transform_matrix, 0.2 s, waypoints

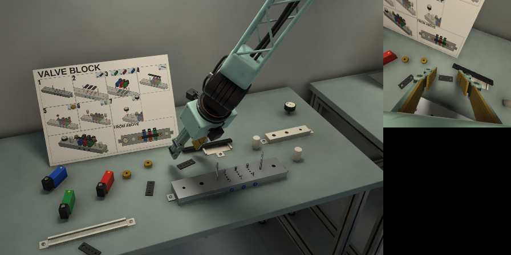R 610 -558 71, 13 -49 -86, -97 -25 0, 72. Camera 928 338 823, -28 -76 -58, -94 34 1
matrix: 0.217 -0.968 0.127 0.610 -0.834 -0.252 -0.492 -0.558 0.508 0.001 -0.862 0.071; gripper: 0.072

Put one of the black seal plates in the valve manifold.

matrix: 0.217 -0.968 0.128 0.611 -0.833 -0.252 -0.492 -0.557 0.509 0.001 -0.861 0.051
